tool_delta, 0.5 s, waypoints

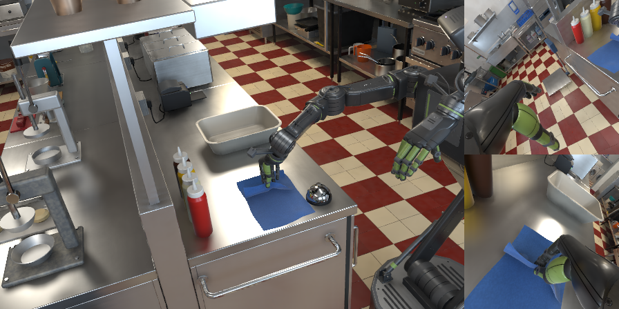R 17 884 1228, -8 99 -13, -33 10 94, 0, tips 15 37 125, 21 51 126, 7 52 126, -13 47 122, -28 49 110. L 380 606 857, 0 100 0, 95 0 31, 96, tips 15 12 123, 21 -106 124, 4 -106 125, -13 -107 122, -28 -104 102. Camera 1836, -6 52 85, 99 12 0

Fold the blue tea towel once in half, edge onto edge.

R497458506t506545474i497475487m498487493r500501500l500500500 L500500500500500500500
